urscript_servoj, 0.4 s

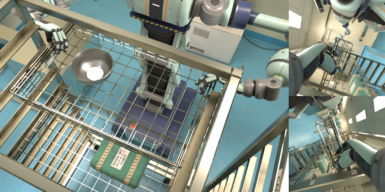R joints 22 58 8 112 -59 79 100, 460 -288 1219, 51 46 -73, -27 89 37, 15, tips 15 33 125, 21 73 126, 4 53 126, -13 54 122. L joints 76 98 -75 112 -14 65 60, 402 326 1223, 48 -57 -67, 33 83 -46, 29, tips 15 -31 124, 21 -92 125, 4 -58 126, -12 -61 122. Torso joints 512. Camera 938 327 2044, -45 -21 -87, -42 91 0
servoj([0.3901, 1.0155, 0.1315, 1.9488, -1.0228, 1.3864, 1.7479]) # right
rq_move(216) # right
set_thumb([0.015, 0.033, 0.125]) # right
set_index([0.021, 0.073, 0.126]) # right
set_middle([0.004, 0.053, 0.126]) # right
set_ring([-0.013, 0.054, 0.122]) # right
servoj([1.3288, 1.7054, -1.3020, 1.9614, -0.2526, 1.1326, 1.0534]) # left
rq_move(178) # left
set_thumb([0.015, -0.031, 0.124]) # left
set_index([0.021, -0.092, 0.125]) # left
set_middle([0.004, -0.058, 0.126]) # left
set_ring([-0.012, -0.061, 0.122]) # left
set_torso([0.512])

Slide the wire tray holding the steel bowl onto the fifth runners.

servoj([0.2187, 1.0276, 0.3093, 2.0683, -0.9885, 1.3783, 1.7838]) # right
rq_move(255) # right
set_thumb([0.021, 0.073, 0.103]) # right
set_index([0.020, 0.048, 0.118]) # right
set_middle([0.005, 0.041, 0.118]) # right
set_ring([-0.012, 0.057, 0.122]) # right
servoj([1.3439, 1.8200, -1.3301, 2.0535, -0.2211, 1.1452, 1.0212]) # left
rq_move(190) # left
set_thumb([0.015, -0.036, 0.124]) # left
set_middle([0.004, -0.058, 0.125]) # left
set_ring([-0.013, -0.061, 0.122]) # left
